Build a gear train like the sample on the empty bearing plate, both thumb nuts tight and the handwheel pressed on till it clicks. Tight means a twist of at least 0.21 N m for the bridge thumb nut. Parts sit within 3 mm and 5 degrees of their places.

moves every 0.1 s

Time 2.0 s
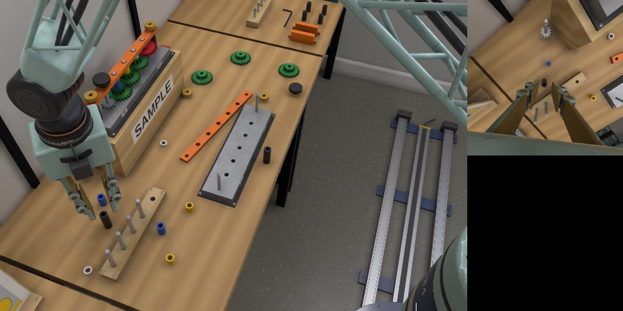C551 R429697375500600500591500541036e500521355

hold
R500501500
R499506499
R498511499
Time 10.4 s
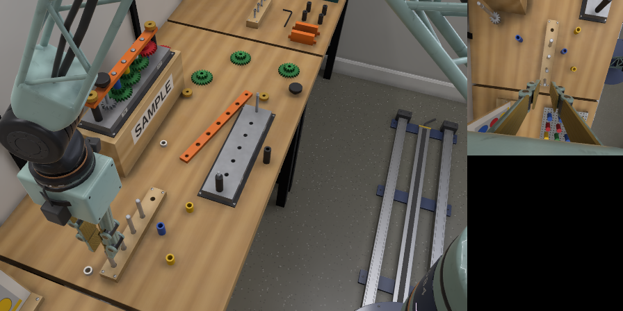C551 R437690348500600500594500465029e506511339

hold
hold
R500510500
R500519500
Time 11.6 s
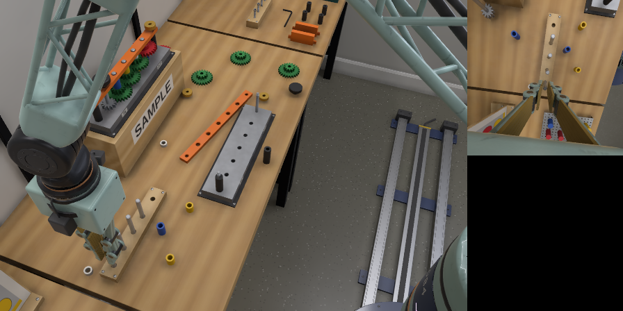C551 R436698348500600500594500465009e502516340

hold
hold
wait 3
R500492500
R500481500
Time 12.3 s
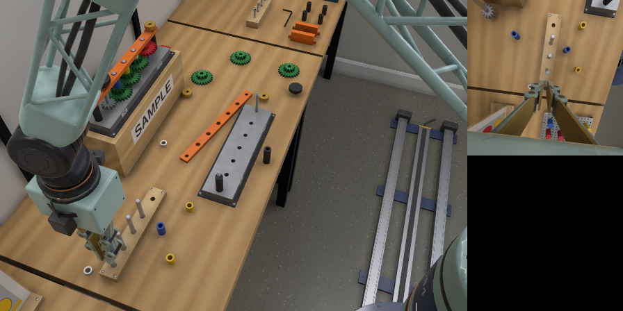C551 R436697348500600500594500465009e502515340

R501467501
R503459503
R510457511
R518462520
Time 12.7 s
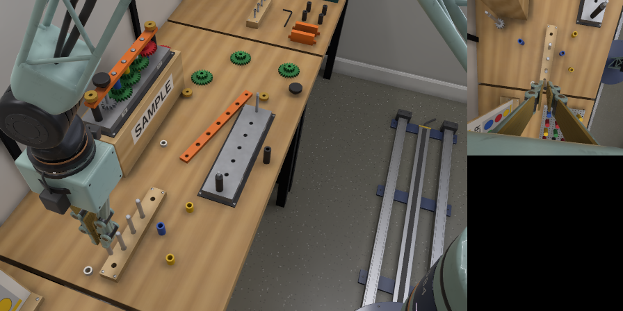C551 R438681350499600500594501465009e513505340

R526472530
R532480536
R536488539
R536494540
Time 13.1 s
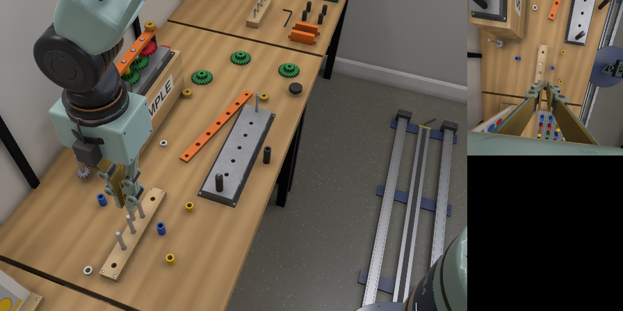C551 R451671365499600499594501465009e525496347

R536499540
R536502540
R537505540
R536507540
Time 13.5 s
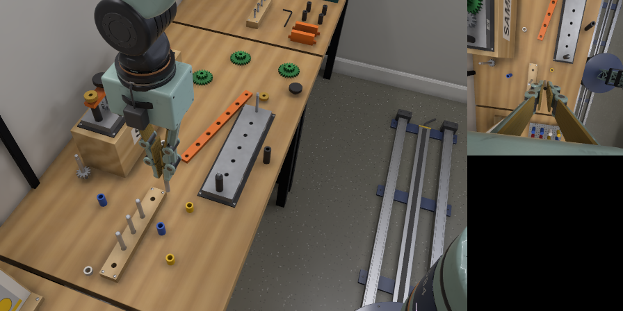C551 R467672382499600499594500465009e533493358

R536509540
R536511539
R535514539
R535516539
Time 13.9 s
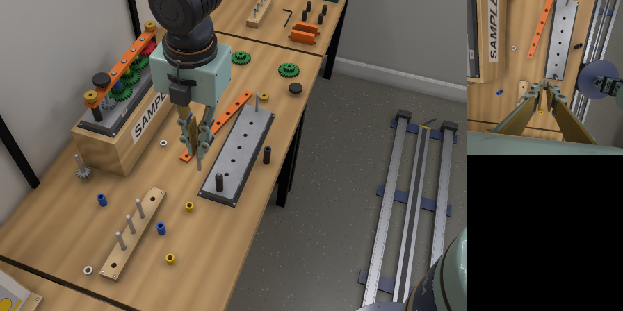C551 R482676399499600498594500465009e539493369

R534519538
R533522536
R527525530
R521525523
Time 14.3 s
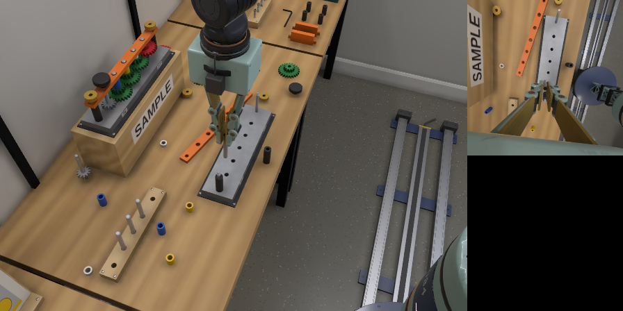C551 R495685414499600498594500465009e541497382

R512522513
R504518505
R501510501
hold
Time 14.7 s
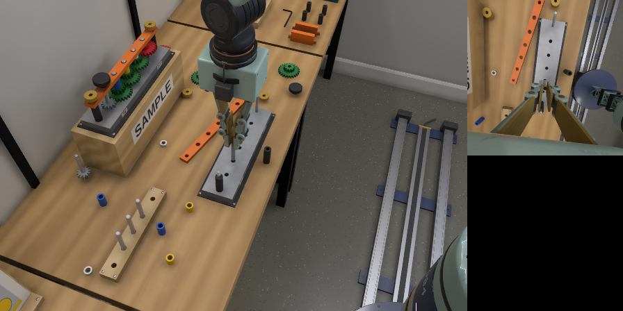C551 R498693417500600500594500465009e538501387

hold
hold
R499504500
R499507500
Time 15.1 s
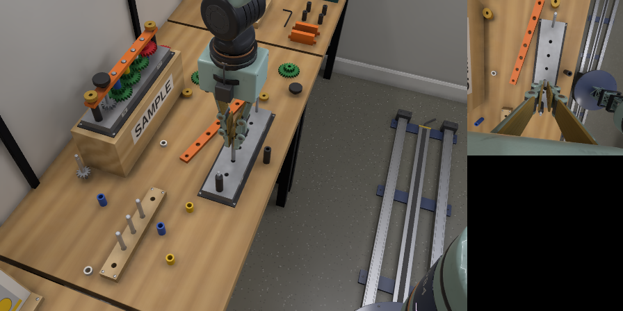C551 R498693417500600500594500465009e537501387

R499510500
R500510500
R500509500
R500508500
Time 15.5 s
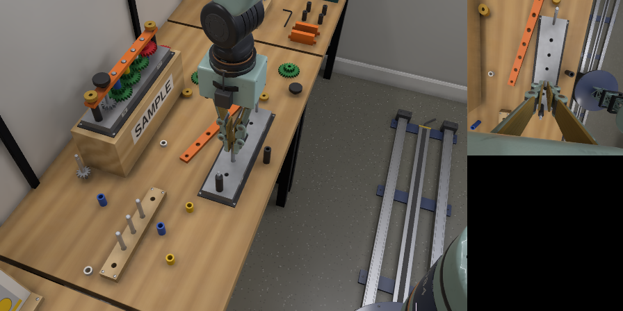C551 R498697417500600500594500465009e534504389

hold
hold
R500501500500500500515
R500501500500500500513
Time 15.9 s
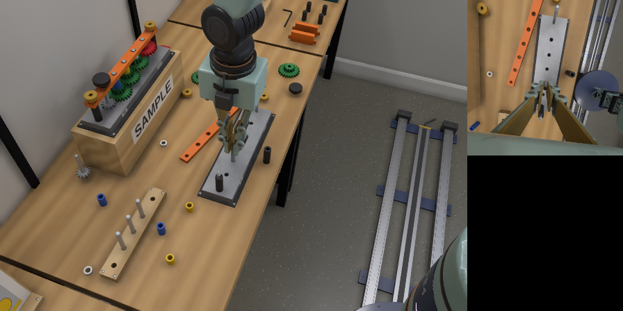C551 R498698417500600500594500465009e534505390

hold
hold
hold
hold
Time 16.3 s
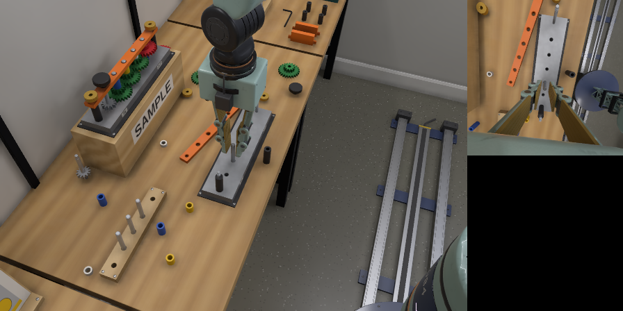C551 R498698417500600500594500465022e534505390

hold
hold
R500491500
R500481500
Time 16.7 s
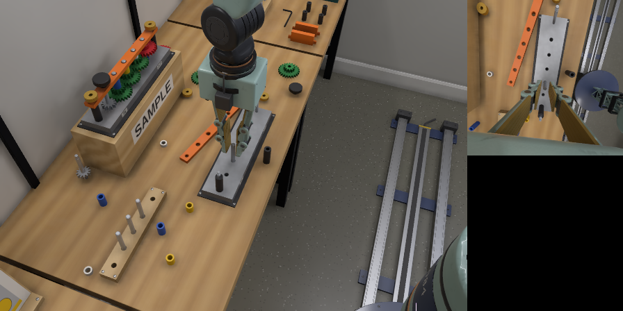C551 R498697417500600500594500465022e535504389

R499473498
R495472495500500500507
R484476485
R473482474
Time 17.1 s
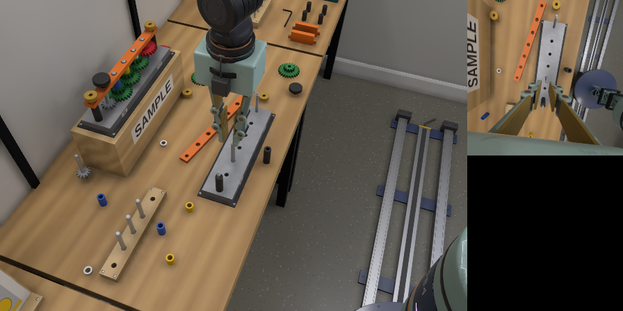C551 R497687416500600500594501465022e540497382

R465490465
R462494461
R460498460
R460501459
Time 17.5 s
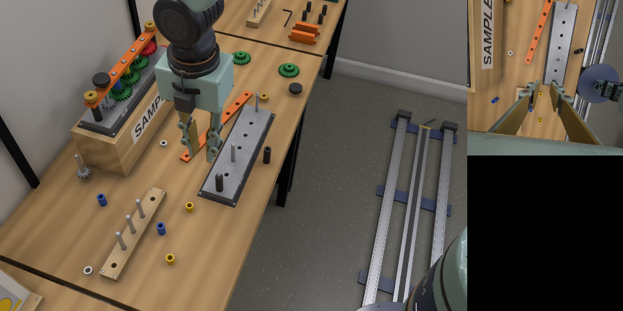C551 R480682399501600501594500465029e533497370

R460502459
R460504460
R460505460
R460506459
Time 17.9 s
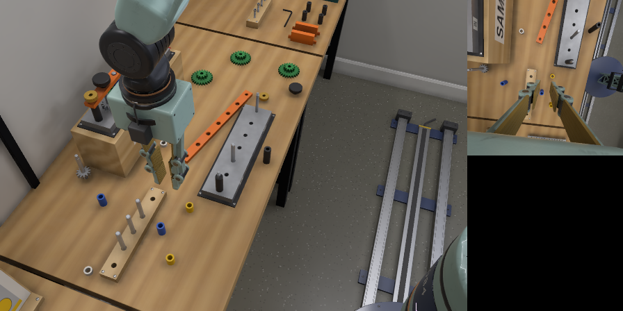C551 R463683382501600501594499465029e523500359

R461508459
R461509461
R464509465
R470509470
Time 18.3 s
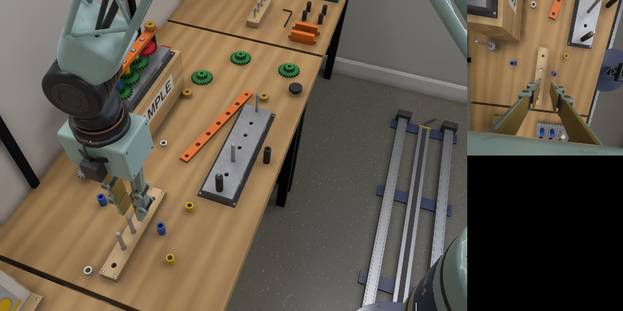C551 R447687365502600501594499465029e513506348

R479509478
R486508486
R493505494
hold
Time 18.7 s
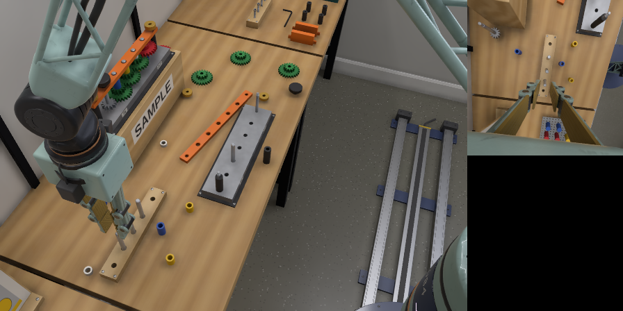C551 R440689358501600501594499465029e508510345

hold
hold
R500509500
R500518500
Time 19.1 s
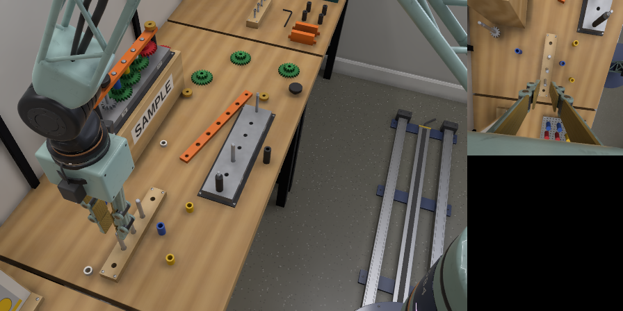C551 R440690358500600500594500465029e508510345

R500522500
R500517500
R500509500
hold
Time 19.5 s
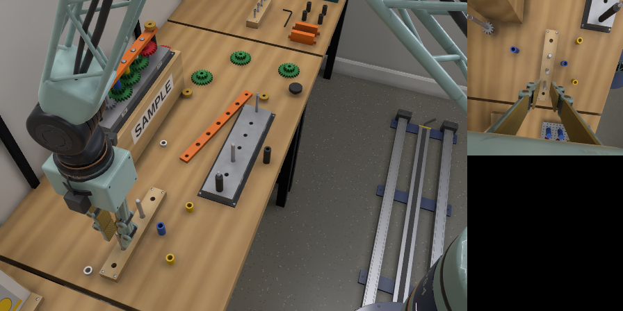C551 R440698358500600500594500465029e503515346

hold
R500499500500500501471
hold
hold
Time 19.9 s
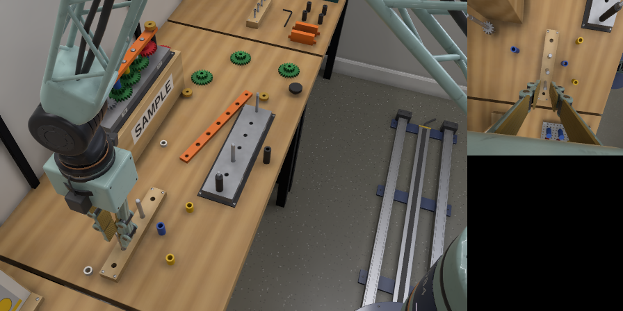C551 R440698358500600500594500465021e504515346

hold
hold
hold
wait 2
R501491499
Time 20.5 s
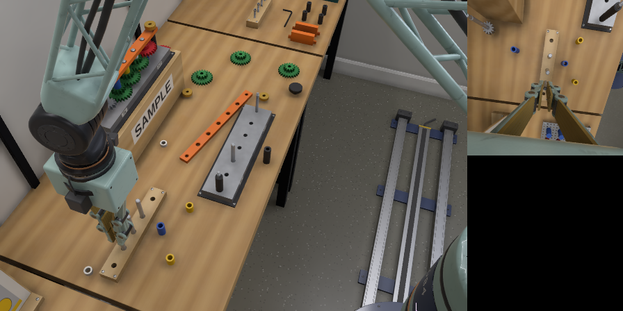C551 R440698358500600500594500465009e504514346

R501480499
R501466500
R500460502
R504460507
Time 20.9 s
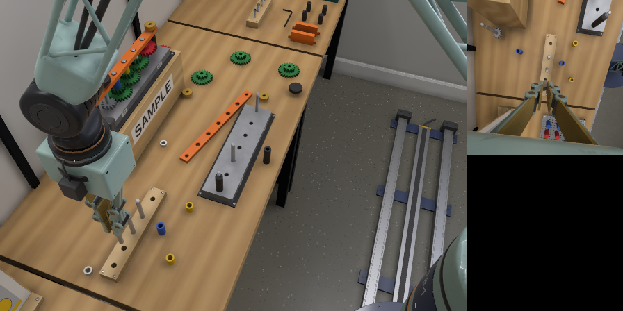C551 R440685358499600500594501465009e511507345

R508465514
R515475528
R523483539
R529492546
